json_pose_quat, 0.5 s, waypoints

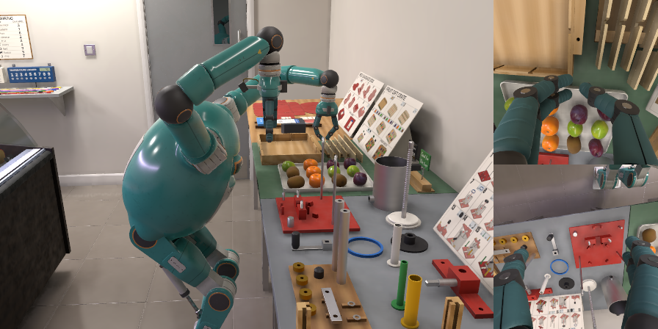R 288 -350 307, 0 0 -100, 0 100 0, 126, tips 0 -75 146, 12 74 147, -12 74 147. L 503 260 114, -5 -1 -100, 99 10 -5, 8, tips 0 13 145, 12 -12 146, -12 -12 146. Base. Camera 306 -1555 629, -7 94 -33, 100 6 -2
{"right": {"position": [0.288, -0.350, 0.307], "rotation": [0.001, 0.000, 1.000, 0.001], "gripper": 0.126, "thumb": [0.000, -0.075, 0.146], "index": [0.012, 0.074, 0.147], "middle": [-0.012, 0.074, 0.147]}, "left": {"position": [0.503, 0.260, 0.114], "rotation": [0.015, -0.671, -0.741, 0.021], "gripper": 0.008, "thumb": [0.000, 0.013, 0.145], "index": [0.012, -0.012, 0.146], "middle": [-0.012, -0.012, 0.146]}, "base": [0.000, 0.000, 0.000]}

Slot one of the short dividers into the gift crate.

{"right": {"position": [0.288, -0.351, 0.307], "rotation": [0.000, 0.000, 1.000, 0.000]}, "left": {"position": [0.536, 0.390, 0.078], "rotation": [0.027, -0.671, -0.741, 0.030], "gripper": 0.009, "thumb": [0.000, 0.014, 0.145], "index": [0.012, -0.012, 0.147], "middle": [-0.012, -0.012, 0.147]}}
